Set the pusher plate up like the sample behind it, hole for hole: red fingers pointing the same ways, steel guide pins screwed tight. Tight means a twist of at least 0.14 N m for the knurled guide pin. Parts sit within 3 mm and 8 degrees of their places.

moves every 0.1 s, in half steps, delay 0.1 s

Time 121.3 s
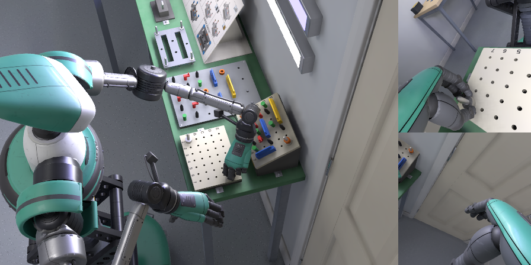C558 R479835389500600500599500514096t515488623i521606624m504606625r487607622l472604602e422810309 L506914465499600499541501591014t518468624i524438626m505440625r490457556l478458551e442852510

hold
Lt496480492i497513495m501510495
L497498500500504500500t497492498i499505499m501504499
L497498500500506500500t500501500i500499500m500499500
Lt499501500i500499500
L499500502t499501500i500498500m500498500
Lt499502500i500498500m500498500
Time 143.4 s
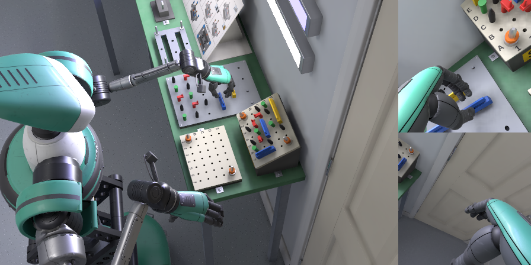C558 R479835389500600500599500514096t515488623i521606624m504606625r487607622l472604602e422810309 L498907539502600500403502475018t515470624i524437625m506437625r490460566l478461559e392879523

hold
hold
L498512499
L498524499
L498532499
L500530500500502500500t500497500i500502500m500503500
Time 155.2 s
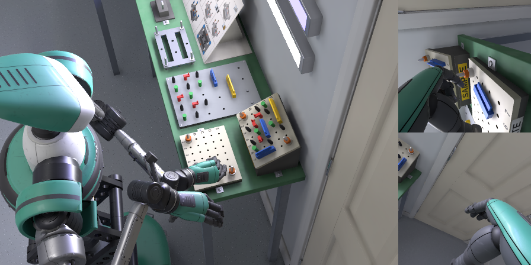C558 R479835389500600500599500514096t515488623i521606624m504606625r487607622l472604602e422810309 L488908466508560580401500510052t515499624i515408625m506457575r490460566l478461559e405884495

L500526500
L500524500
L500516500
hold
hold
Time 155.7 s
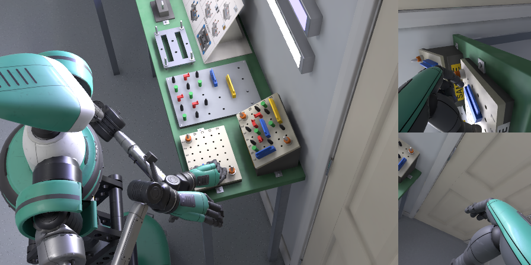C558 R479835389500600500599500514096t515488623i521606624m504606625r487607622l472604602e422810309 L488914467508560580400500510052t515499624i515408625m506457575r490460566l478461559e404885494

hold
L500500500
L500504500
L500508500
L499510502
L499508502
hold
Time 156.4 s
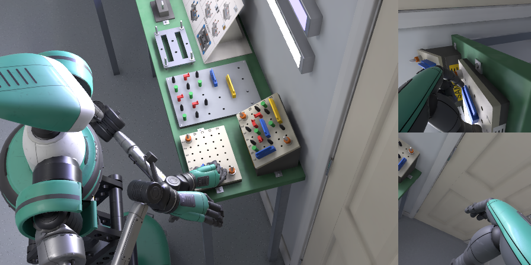C558 R479835389500600500599500514096t515488623i521606624m504606625r487607622l472604602e422810309 L488915467508560580400500510052t515499624i515408625m506457575r490460566l478461559e404885494

L500502500
hold
Li501500501
Lt501495500i501505500
Lt501494500
Lt501494500i501504500
Lt501494500i500506500
Lt501494500i500507500
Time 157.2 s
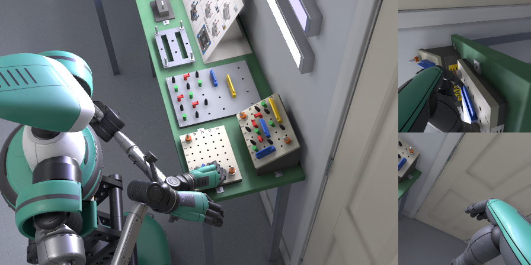C558 R479835389500600500599500514096t515488623i521606624m504606625r487607622l472604602e422810309 L488916467508560580400500510046t514495624i514411625m506457575r490460566l478461559e404885494

Lt502494500i501506500
Lt502498501i501502501
L500496500497500500500t502493501i501506501m500500498r500500499l500500499
L500486503489498502500t502489500i502511500m500500497r500500497l501500497
L500476503476496502500m500500497
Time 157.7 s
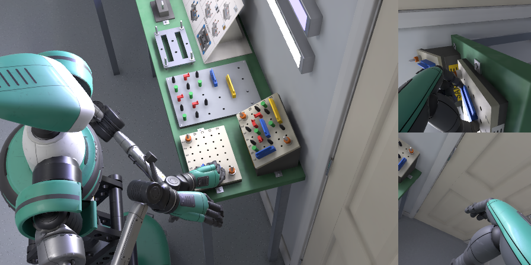C558 R479835389500600500599500514096t515488623i521606624m504606625r487607622l472604602e422810309 L487915466508561579400500510041t514492625i515415626m506456574r490460565l478461559e404885494

L502472504460492502500m500500497r500500497l501499497
L500478503450488502500t500489499m500500497r500500497l501499497
L501482506446486502500m500500497e488502519
L499484504446488502500m500500497r500500497l500500498e493498532
L499484504446488499500t500490500m500500497r500499497l500500498e485500529
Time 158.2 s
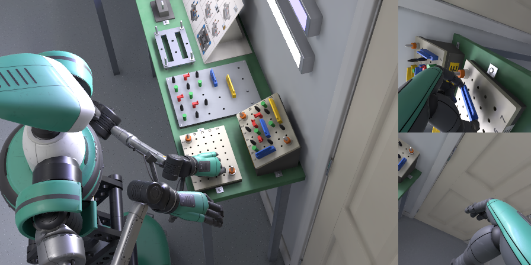C558 R479835389500600500599500514096t515488623i521606624m504606625r487607622l472604602e422810309 L487911466501586551400500501041t515491624i516415626m506456569r490460561l479460554e400885496

L498486503444488498500e471504515
L496490502444486498500m500500497r500499497l500499498e461506508
L496490502445488496500
L494494501446488494500
L494498501445488493500m500499498r500499499l500499499
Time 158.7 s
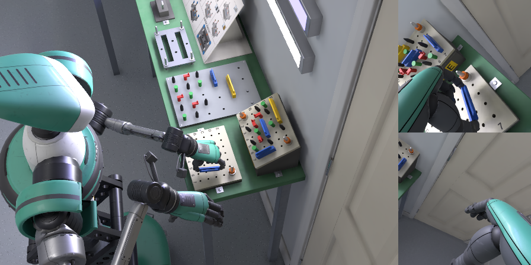C558 R479835389500600500599500514096t515488623i521606624m504606625r487607622l472604602e422810309 L487909465500600504400501490041t514492624i516415626m506456565r490459557l478459552e393886501

L496500499445488493500
L496500499446488492500
L494502498447486490500
L493506500448488488500
L494510498456490489500
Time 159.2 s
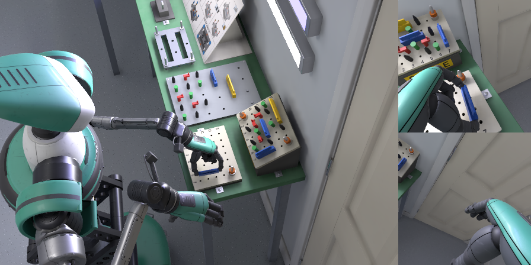C558 R479835389500600500599500514096t515488623i521606624m504606625r487607622l472604602e422810309 L486909463509590458402501479041t514492624i516415626m506455563r490458556l478458551e379887501

L496512499468492493500
L498508499482496497500
Lt502489500i500510500r500499499
hold
hold
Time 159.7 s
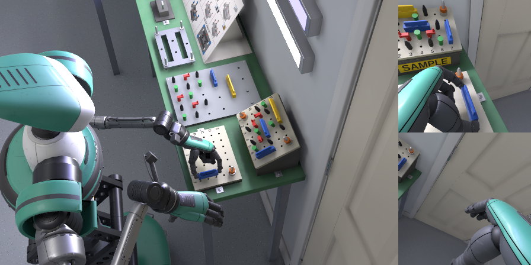C558 R479835389500600500599500514096t515488623i521606624m504606625r487607622l472604602e422810309 L485910462515580442403500475041t515491625i515415626m506455563r490457556l478458551e372886501

L498500499498500499500
L498504499496498499500
L498508499493498500500
L501510498
L500510500t500490499
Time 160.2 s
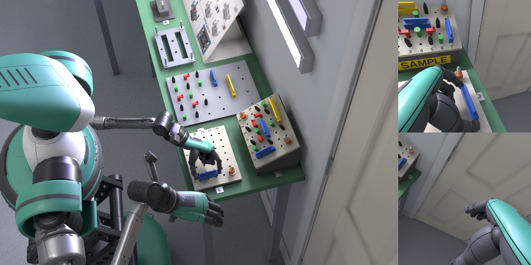C558 R479835389500600500599500514096t515488623i521606624m504606625r487607622l472604602e422810309 L485911461516578439403500474041t515491625i515415626m506455563r490457556l478458551e371886501

L500510500498500499500
L500512500
L500500500
Lt498491500
hold
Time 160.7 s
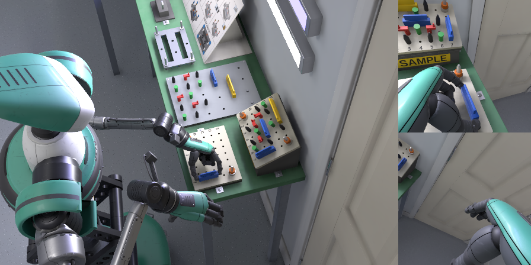C558 R479835389500600500599500514096t515488623i521606624m504606625r487607622l472604602e422810309 L485912461516577439403500474041t516491624i515415626m506455563r490457556l478458551e370886501

hold
hold
hold
hold
L500500500
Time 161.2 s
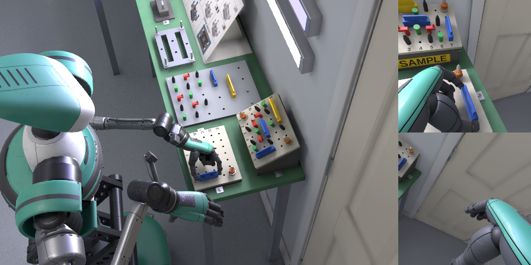C558 R479835389500600500599500514096t515488623i521606624m504606625r487607622l472604602e422810309 L485912461517577439403500474041t514491624i515415626m506455563r490457556l478458551e370886501

L500506500
L500508500
L499508502
L499504502
hold
hold
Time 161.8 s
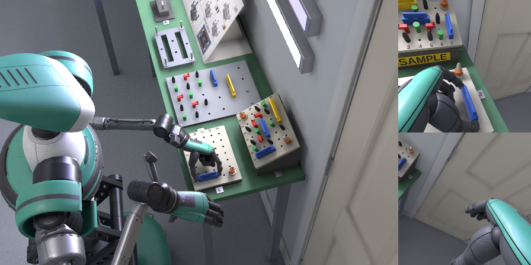C558 R479835389500600500599500514096t515488623i521606624m504606625r487607622l472604602e422810309 L485914461517577439403500474041t514491624i515415626m506455563r490457556l478458551e370886501

L500500500t500493500i500507500
L500500500501502498500t500498500i500502500
Lt500501500i500499500
L500500500t500501500i500498500
Lt500502500i500498500
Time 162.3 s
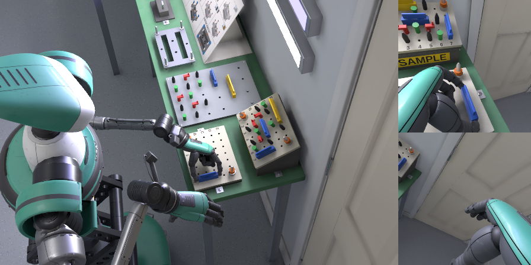C558 R479835389500600500599500514096t515488623i521606624m504606625r487607622l472604602e422810309 L485914461517578439403501475043t514493624i515414626m506455563r490457556l478458551e370886501

L500496500t500502500i500498500
L500480500t500505500i500496500m500501502r500501502l500501501
L500462500m500501506r500502504l500501504
L502446504i500497500m500502507l500501503
L503442515502500501500t501497500i500501500m500500509r500502509l501502508
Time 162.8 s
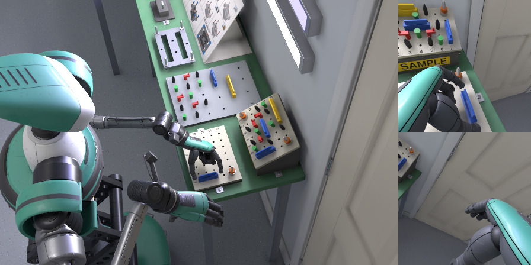C558 R479835389500600500599500514096t515488623i521606624m504606625r487607622l472604602e422810309 L485909461517578439403501475050t514497624i515409626m506457567r490459558l478459553e371886501

L511454551506500502500t501491500i500508500
L520474586510500503500t501489500i500510500
L527488613519500505500t500489500i500510500
L529494623526500505500t500490500i500510500
L531496627531500506500t500491500i500511500
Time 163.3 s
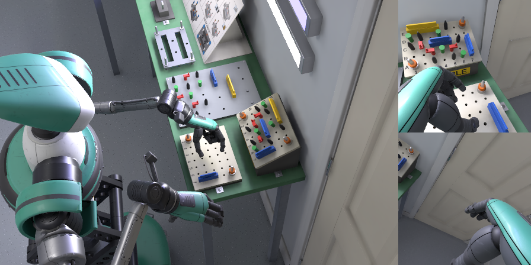C558 R479835389500600500599500514096t515488623i521606624m504606625r487607622l472604602e422810309 L489901480515584448403501475033t515486625i515420626m506456574r490460566l479461560e376884510

L531498627532500507500t500491500i500513500
L530498626532498507500t500491500i500512500
L530498626532498507500t500491500i500507500
L530496626532498507500t500498500i500505499r500500499l500500499
L531498627532500507500t500493498i501509497m500500498r500499498l500499498
